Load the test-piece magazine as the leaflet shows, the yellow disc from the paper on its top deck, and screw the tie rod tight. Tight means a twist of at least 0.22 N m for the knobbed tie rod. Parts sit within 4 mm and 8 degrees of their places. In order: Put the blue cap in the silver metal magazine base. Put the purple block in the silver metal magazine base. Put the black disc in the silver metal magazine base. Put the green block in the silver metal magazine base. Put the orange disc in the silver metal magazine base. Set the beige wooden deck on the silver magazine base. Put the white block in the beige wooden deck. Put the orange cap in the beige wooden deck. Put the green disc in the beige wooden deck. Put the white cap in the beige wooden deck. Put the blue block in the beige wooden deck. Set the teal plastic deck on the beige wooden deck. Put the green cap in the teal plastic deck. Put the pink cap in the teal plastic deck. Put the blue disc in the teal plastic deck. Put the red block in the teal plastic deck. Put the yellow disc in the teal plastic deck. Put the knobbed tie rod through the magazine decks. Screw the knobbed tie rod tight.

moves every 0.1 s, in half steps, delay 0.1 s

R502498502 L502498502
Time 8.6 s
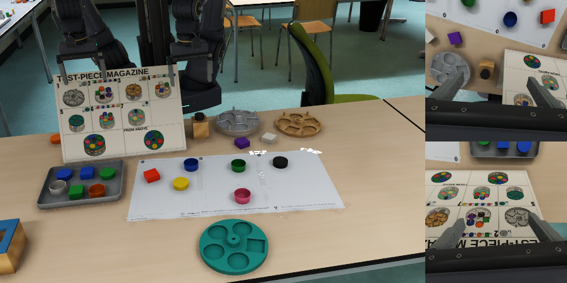C532 R392620529500600500403500475110e364544600 L478622526500600500403500475110e502545599

R500494502 L500494502
R500482502e500484500 L500482502e500484500
R500466502e500466500 L500466502e500466500
R502452502e500456500 L502454502e500456500
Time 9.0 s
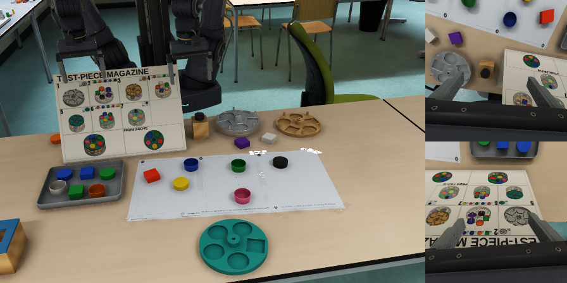C532 R391617529500600500403500475110e364543600 L478619526500600500403500475110e502544599

R502446502e500458502 L502446502e500456502
R502450502e500458500 L502450502e500458500
R502456502e500458500 L500456502e500458500
R500460502e500458498 L500460502e500458498
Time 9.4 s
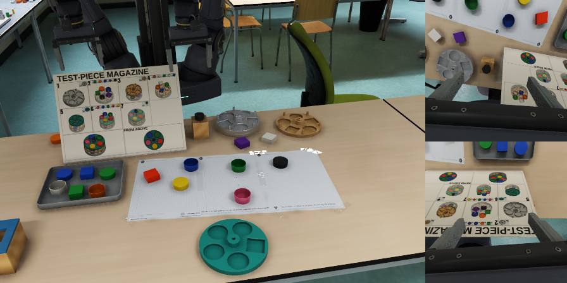C532 R392607529500600500403500475110e364534601 L478609526500600501403500475110e502535599

R500456502e500458500 L500456502e500458500
R502458502e500460500 L502460502e500460500
R502460502e500460500 L502460502e500460500
R502468502e500458498 L502468502e500460498
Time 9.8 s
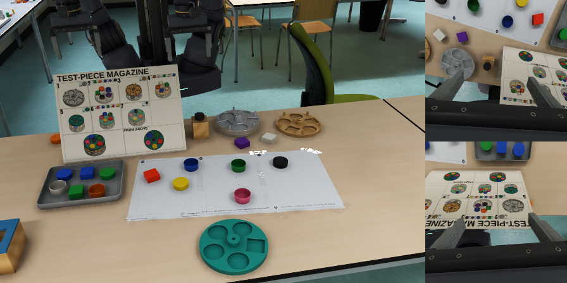C532 R392598529500600500403500475110e364525601 L478600526500600501403500475110e502526599

L500484502
R500496502
hold
L502496502
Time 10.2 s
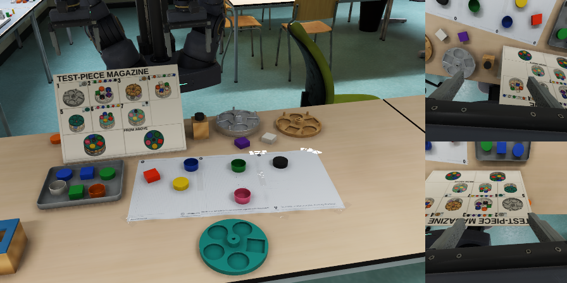C532 R391595529500600500403500475110e364520600 L478597526500600501403500475110e502521598

hold
hold
L500506500500502500500
L498514498500504500495
L500528492500508500500
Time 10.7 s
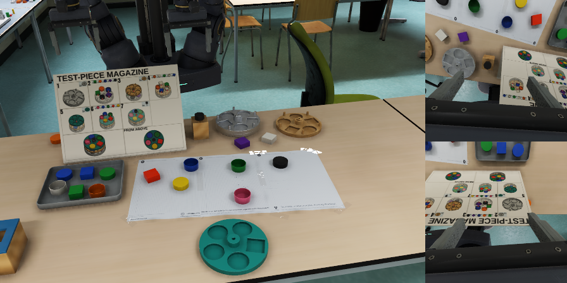C532 R391595529500600500403500475110e364520600 L478597526500600501403500475110e502521598

L499542484500512500489
L497560475500518500500
L494576468498522500483
L495584466498524500500
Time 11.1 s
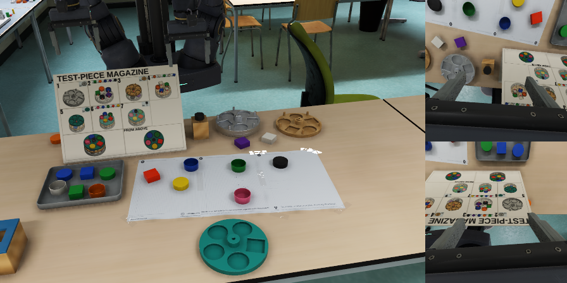C532 R391595529500600500403500475110e364520600 L477607522500600501401500484099e501523592

L497588465500526502493
L499590463500526502500
L500592461498526500494
L499590463498524500500
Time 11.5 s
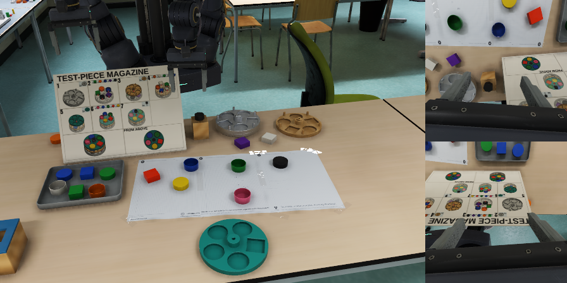C532 R391595529500600500403500475110e364520600 L477624515500600501400500501086e499531579

L499588465498526500493
L501588465500526500500
L501588465500526500494
L499588465498526502500
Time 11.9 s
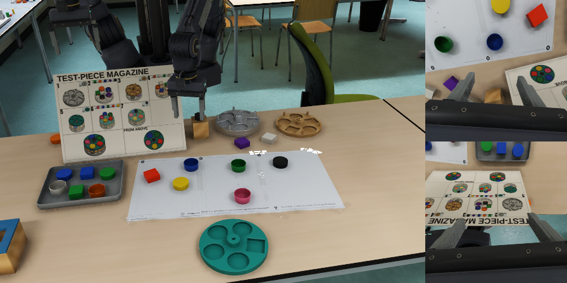C532 R391595529500600500403500475110e364520601 L476646506500600501403500522073e497542566

L495584466498524502496
L495570473498520500500
L497554477498516500500
L500536482498512500500
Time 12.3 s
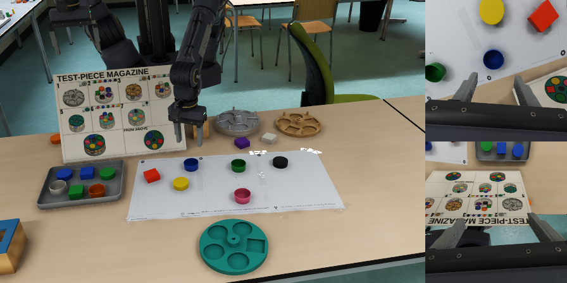C532 R391595529500600500403500475110e364520601 L476664499500600501408500539063e496556556

L502522490500508500500
L501510496
L500502500498500502503
hold
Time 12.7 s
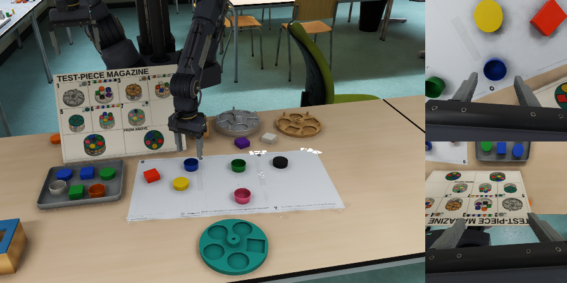C532 R391595529500600500403500475110e364520601 L476670495500600501411500545063e496562553

L502498502500500500500
hold
L500498502500500500496
hold
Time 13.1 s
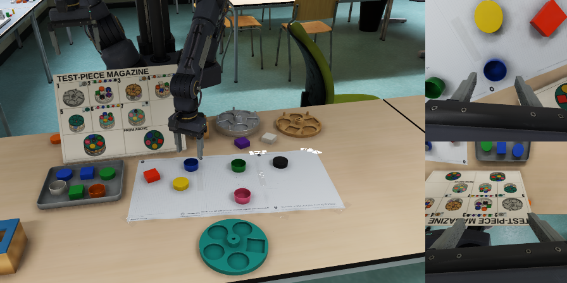C532 R391595529500600500403500475110e364520601 L476670495500600501411500545066e496562553

hold
L502498502500500500506
hold
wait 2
L502498502
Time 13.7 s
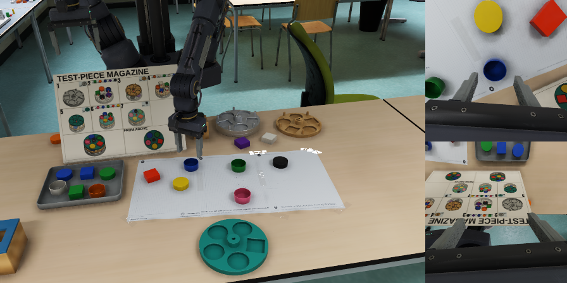C532 R391595529500600500403500475110e364520601 L476670496500600501411500545062e496562553

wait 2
L502504502
L502510502500500500503
L504522503
L504530503500500500497
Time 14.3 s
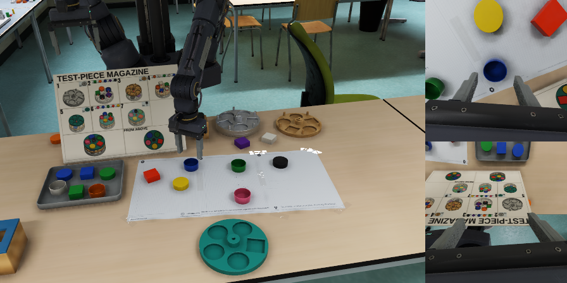C532 R391595529500600500403500475110e364520601 L476671496500600501411500545062e496562553

L504534501
L502534498498500500497
L502526500
L502516500500500500500
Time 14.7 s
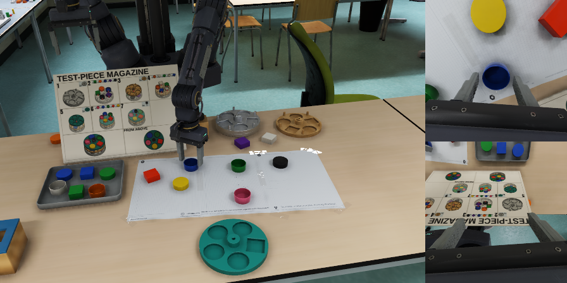C532 R391595529500600500403500475110e364520601 L476679495500600500411500545060e496567550

L502506500500500500496
hold
hold
hold
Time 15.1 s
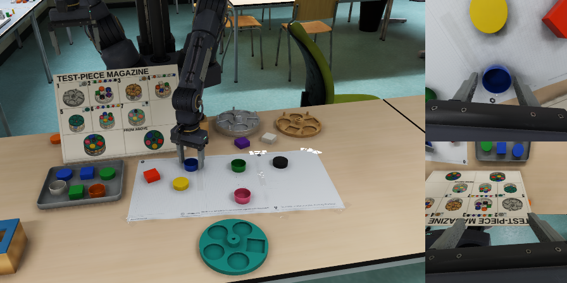C532 R391595529500600500403500475110e364520601 L477680495500600501411500545062e495569550

hold
L502498502500500500497
hold
L502498502500500500497
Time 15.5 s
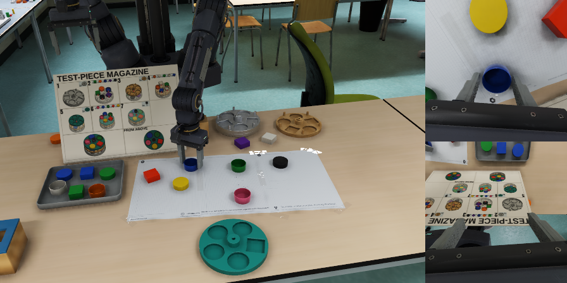C532 R391595529500600500403500475110e364520601 L477680495500600501411500545055e495569550

hold
L500498502500500500497
hold
L500498502500500502497
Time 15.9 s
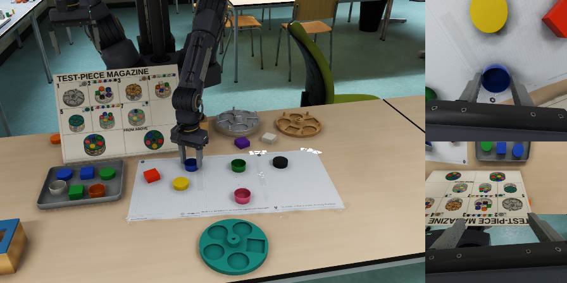C532 R391595529500600500403500475110e364520601 L477680495501600501411500545049e495569550

hold
L502500500500500500497
hold
L502500502500500500497
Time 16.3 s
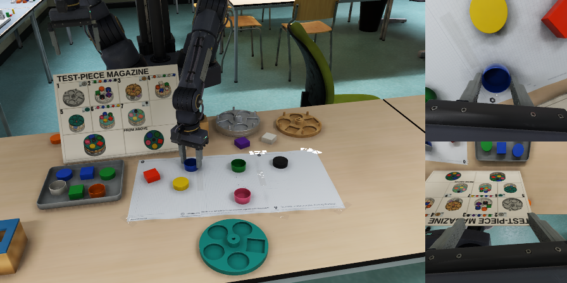C532 R391595529500600500403500475110e364520601 L477680495500600501411500545047e496569550

L502500502500500500497
hold
L500500502498500500497
hold
hold
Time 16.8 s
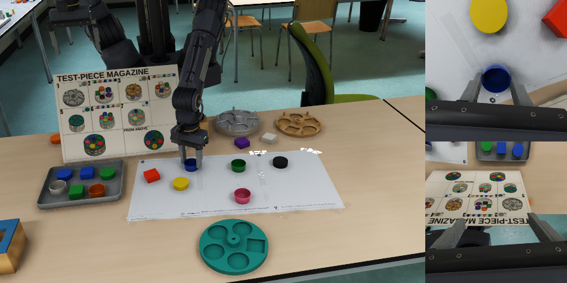C532 R391595529500600500403500475110e364520601 L477680495500600500411500545047e495569550

L502492502
L502480502
L502462502
L505448505
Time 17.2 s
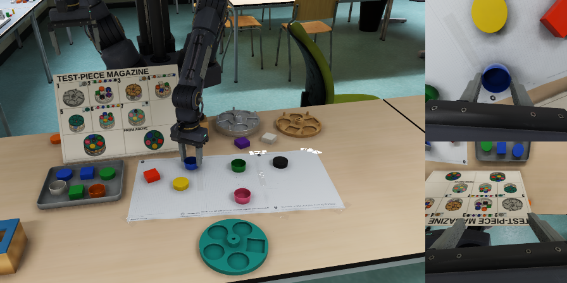C532 R391595529500600500403500475110e364520601 L477678495500600500411500545047e496567550

L515434515
L529430530
L546448546
L562472557
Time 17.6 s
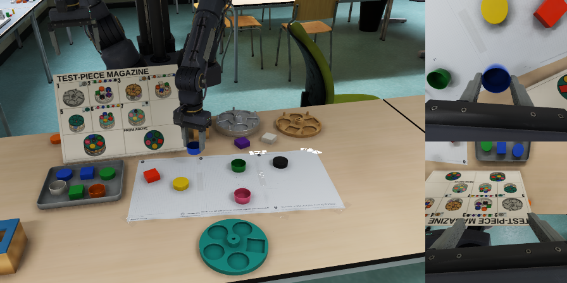C532 R391595529500600500403500475110e364520601 L481664499500600500411500545047e499557556

L570488565502500500500
L568494569
L563494572
L562494576
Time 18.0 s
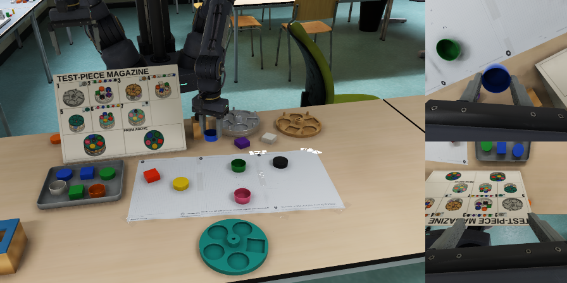C532 R391595529500600500403500475110e364520600 L495662513500600500411500545047e508547564

L563494574
L563496572
L556498575
L547500581
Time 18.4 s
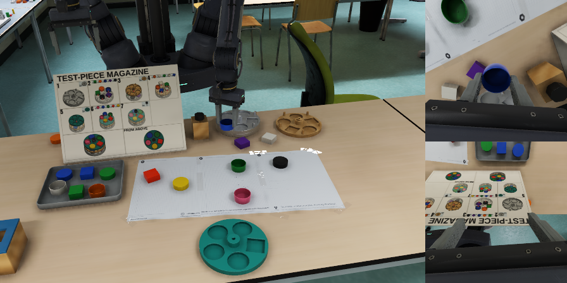C532 R392595529500600500403500475110e364520600 L508661529500600500411500545047e517540574

L539502588
L534506593
L530510594
L528512595
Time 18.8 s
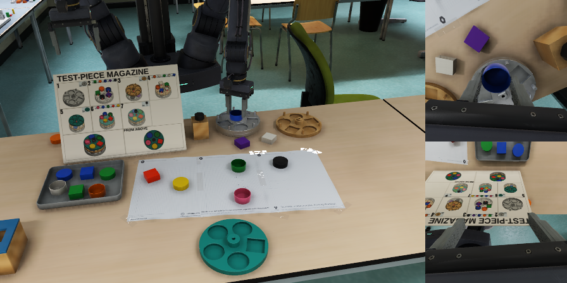C532 R392595529500600500403500475110e364520600 L516662548500600500411500545047e522535583

L524514591
L522516584
L518516573
L513512558
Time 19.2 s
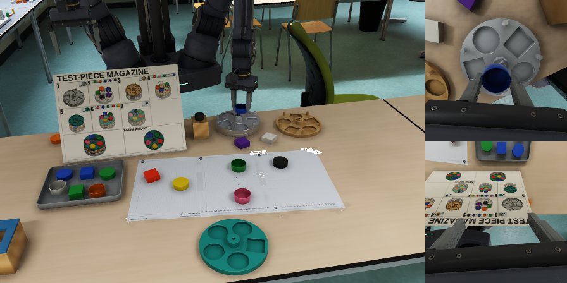C532 R392595529500600500403500475110e364520600 L521666567500600500411500545047e524533589

L508508540
L505506526
L503502513
hold
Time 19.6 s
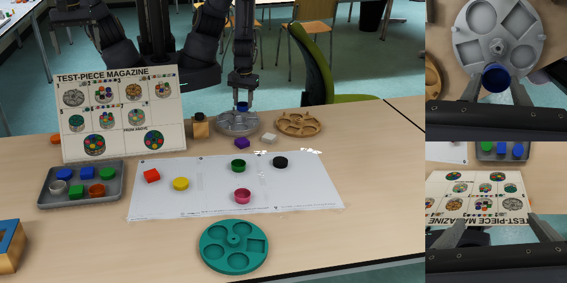C532 R392595529500600500403500475110e364520600 L523668574500600500411500545047e525532590

hold
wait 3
L499506504
L501512504
L501518504
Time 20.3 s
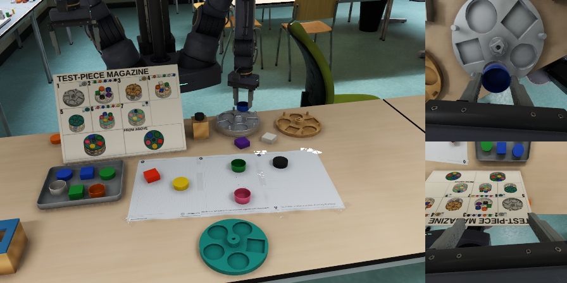C532 R392595529500600500403500475110e364520600 L523668574500600501411500545047e525533589

L502522502
L501522504
L502518502
L500514502
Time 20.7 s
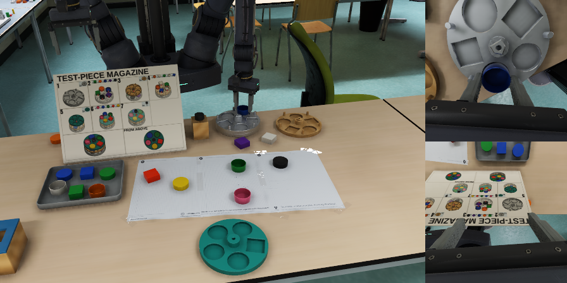C532 R392595529500600500403500475110e364520600 L523673575500600501411500545047e524536583

L500512502
hold
hold
hold
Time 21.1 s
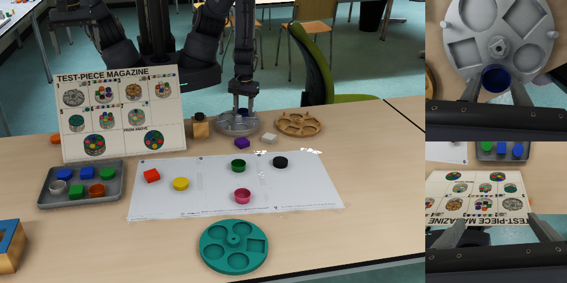C532 R392595529500600500403500475110e364520600 L523675575500600501411500545047e524539580

L500500502500500500508
hold
hold
hold
L500498502
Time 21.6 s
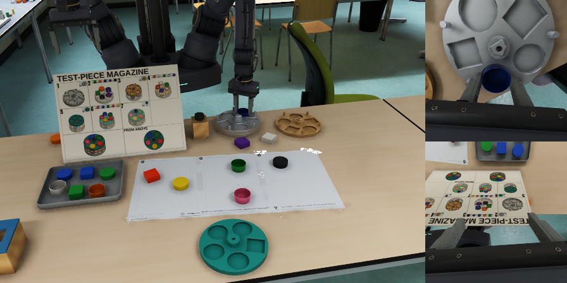C532 R392595529500600500403500475110e364520600 L523675575500600501411500545048e524539580

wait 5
L500500502
hold
hold
hold
L500492502
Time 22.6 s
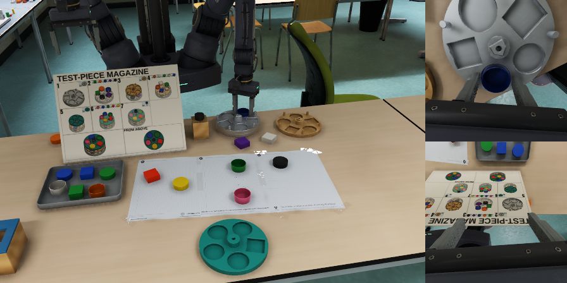C532 R392595529500600500403500475110e364520600 L523675575500600501411500545055e524539580

L500482502
L500464502
L498448500500496500500
L497446483500486500500
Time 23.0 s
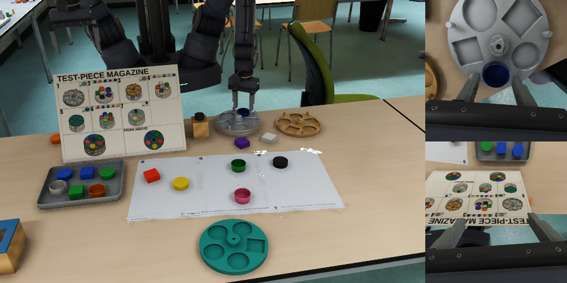C532 R392595529500600500403500475110e364520600 L523670575500600501411500545055e525535585

L497454463500476500500
L498472451500468500500
L495490446500466500500
L492498447500464500500
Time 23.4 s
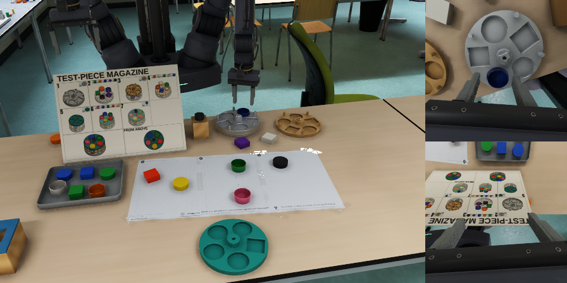C532 R392595529500600500403500475110e364520600 L523662567500600501404500527055e524530594

L492498449498464500500
L492498447498462500500
L493500445500464500500
L493500444500464500500
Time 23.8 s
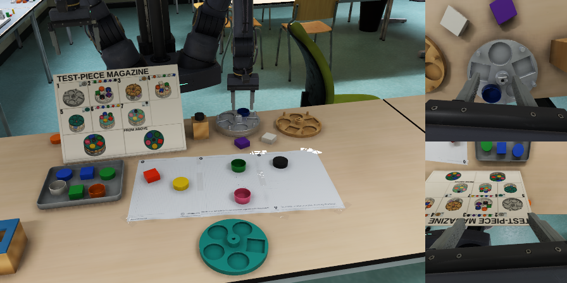C532 R392595529500600500403500475110e364520600 L521662555500600501400500500055e521532588

L493500444498464500500
L495498446498464500500
L495500446500464500500
L497512444500464500500
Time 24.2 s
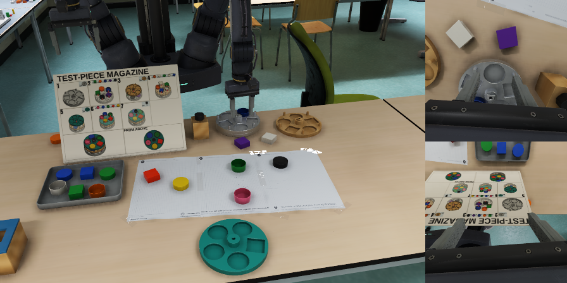C532 R392595529500600500403500475110e364520600 L520662543500600501404500473055e517534581

L497524442500466500503
L497532446498474500500
L497536456498482500500
L498530471498488502500
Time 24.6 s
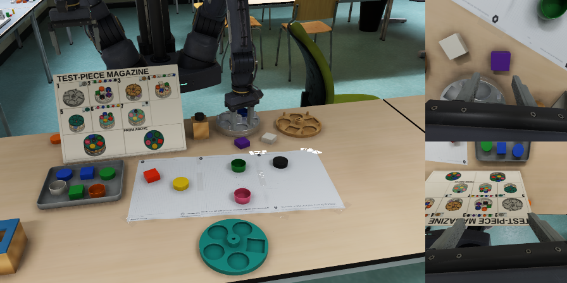C532 R392595529500600500403500475110e364520600 L519667531500600501412500452055e514541572

L502520482500494502497
L502508492
L498500500498500500500
hold
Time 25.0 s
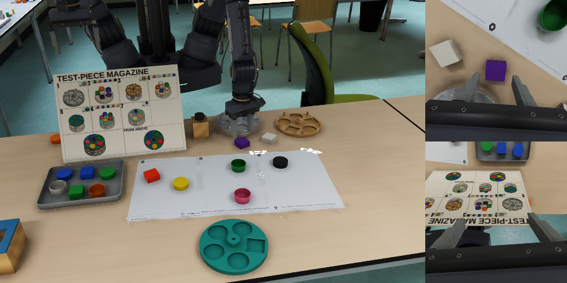C532 R392595529500600500403500475110e364520601 L519671527499600501414500449055e514546567

hold
L502500502
hold
hold
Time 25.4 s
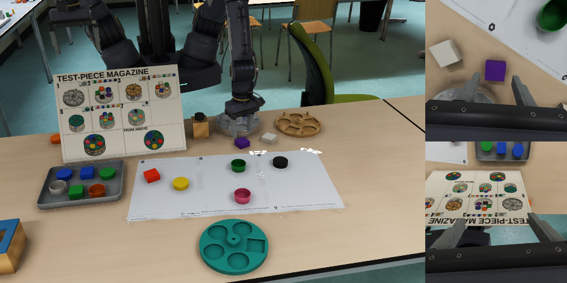C532 R392595529500600500403500475110e364520600 L519671527500600500414500449055e514546567

hold
L498506502500500500503
L497516504
L499530504
L500538502500498500500
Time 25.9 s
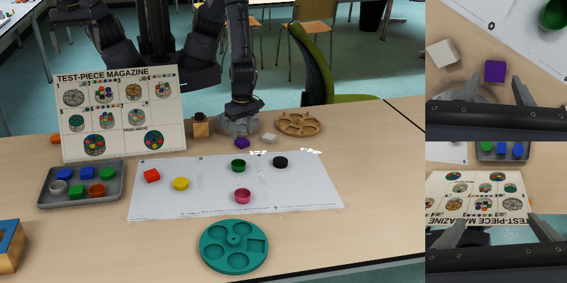C532 R392595529500600500403500475110e364520600 L519674528500600500414500449055e514547566

L499532504500498500503
L501520504500500500503
L501510504500500500503
L500502502500500500497
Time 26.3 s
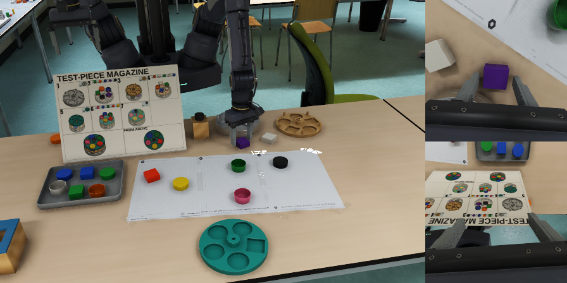C532 R392595529500600500403500475110e364520600 L519680528500600501415500448058e514551563

hold
L500498502500500500497
hold
L500500502500500500497
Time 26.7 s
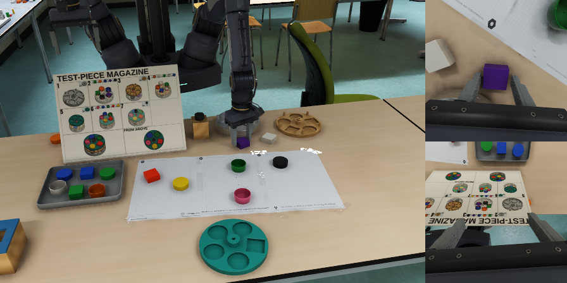C532 R392595529500600500403500475110e364520601 L519680528500600501415500448052e514552563

hold
L500498500498500500497
hold
L502498502500500500497
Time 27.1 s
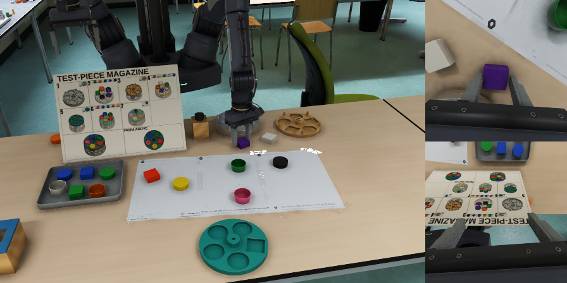C532 R392595529500600500403500475110e364520600 L519680528500600500415500448046e514552563

hold
L500500502500500500497
hold
L500500502500500500497
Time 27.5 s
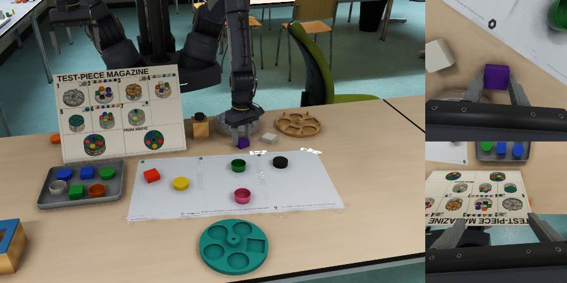C532 R392595529500600500403500475110e364520600 L519680528500600500415500448041e514552563

hold
L500500502500500500497
L500500502500500500497
hold
L500500502500500500497
hold
L500498502
L500490500
L498480500
L500464502
L503448507500498500500
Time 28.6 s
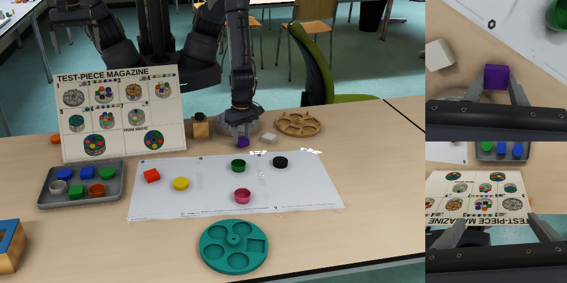C532 R392595529500600500403500475110e364520600 L519678528500600501415500448040e514550563

L509438518500490500500
L512438531500480500500
L516458540500470500500
L518478544500464500500
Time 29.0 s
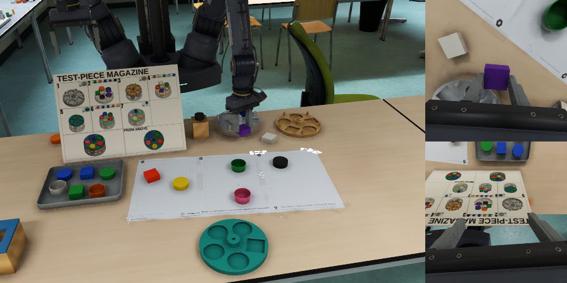C532 R392595529500600500403500475110e364520600 L520667531500600500419500442040e513541571

L518492544500464500500
L518496544500464500500
L517500546500464500500
L517502548500464500500
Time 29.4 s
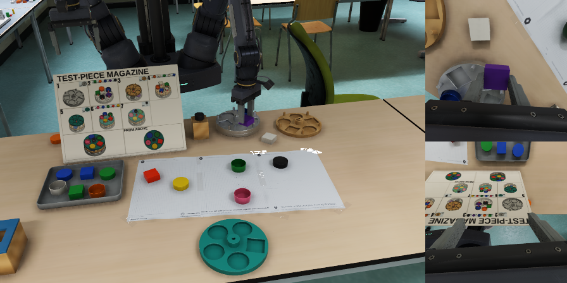C532 R392595529500600500403500475110e364520600 L524664540499600500437500423040e513537576

L517502546500464500500
L517500546500464500500
L517502546502466500500
L516504544502468500500
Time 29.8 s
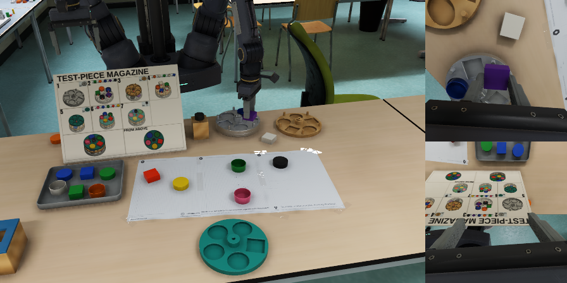C532 R392595529500600500403500475110e364520600 L527664550499600500460500408040e514534580

L513510537500472500500
L509514535500476498500
L505514526500484498500
L503512517500492500500
